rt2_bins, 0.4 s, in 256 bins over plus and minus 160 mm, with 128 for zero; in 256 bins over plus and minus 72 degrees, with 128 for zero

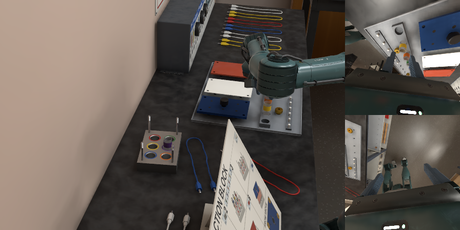R 382 -165 327, 0 0 -100, 0 -100 0, 110. L 335 359 106, 18 -36 -91, 90 45 0, 37. Base. Camera -882 1143 889, 79 -31 -52, -35 -94 2

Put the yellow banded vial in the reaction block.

0 128 128 128 128 128 128 0 133 118 112 128 128 128 169 128 128 128
